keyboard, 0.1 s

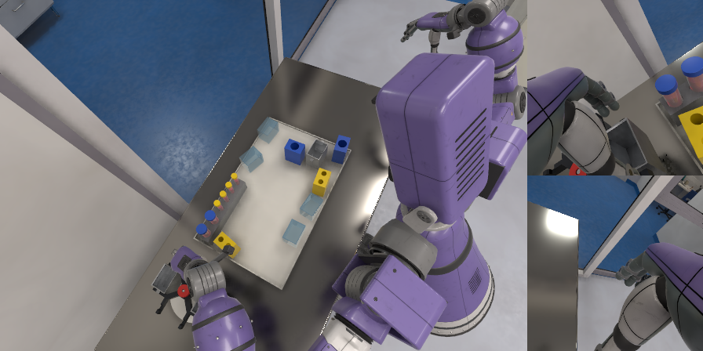R 410 747 748, 0 100 1, -56 0 83, 96, tips 15 -12 123, 21 106 124, 4 106 125, -12 107 122. L -279 856 121, -1 100 0, 87 1 -50, 75, tips 15 -3 125, 24 -93 126, 7 -93 125, -10 -42 57. Base. Camera 1030, -10 91 41, 99 11 0

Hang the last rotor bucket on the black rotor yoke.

L> d18 f1 w19 e4 z5 index 0 1 0 ring 0 0 1
